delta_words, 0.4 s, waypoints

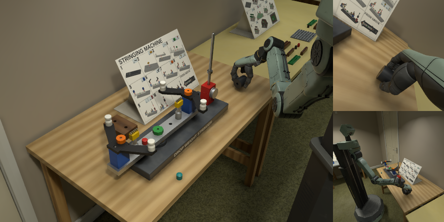R 375 856 1410, 0 100 0, -69 0 73, 35, tips 24 25 149, 30 80 149, 7 79 147, -14 52 67. Base. Camera 895, 0 59 81, 100 -1 0

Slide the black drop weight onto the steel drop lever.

R left 2 up 3 cw 14 close 15t500535490i498480493m500481491r500500500
